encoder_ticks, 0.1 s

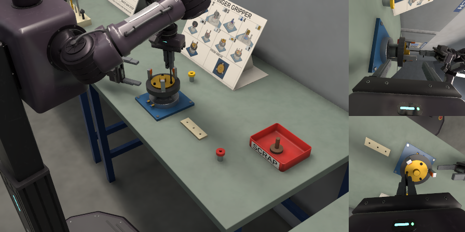R joints 113 22 -115 100 -71 18 -36, 471 -77 184, 0 0 -100, -38 93 0, 4. L joints 61 58 -124 102 40 31 -29, 425 69 107, 34 -94 0, 0 0 100, 86. Torso joints 824. Base. Camera -347 -1036 963, 51 59 -63, 73 -68 -4
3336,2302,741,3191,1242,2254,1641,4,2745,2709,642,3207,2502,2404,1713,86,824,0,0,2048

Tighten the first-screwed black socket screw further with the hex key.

3331,2303,749,3190,1238,2247,1909,0,2747,2710,642,3209,2501,2404,1713,86,823,0,0,2048
